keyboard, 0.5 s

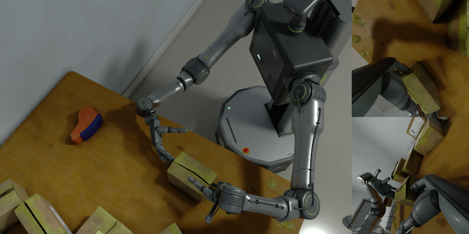R -22 1264 565, 92 -6 -39, -36 26 -90, 114, tips 18 -13 147, 25 124 148, 4 123 148, -15 125 145, -33 123 122. L 64 1231 374, -63 48 61, -54 -84 11, 114, tips 18 13 147, 26 -126 148, 5 -128 148, -15 -125 145, -33 -123 122. Camera 2127, -2 87 48, 100 3 0

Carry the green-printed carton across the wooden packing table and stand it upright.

R> r27 w1 middle 0 2 1 L> r27 x7 index -1 3 1 middle -1 4 1
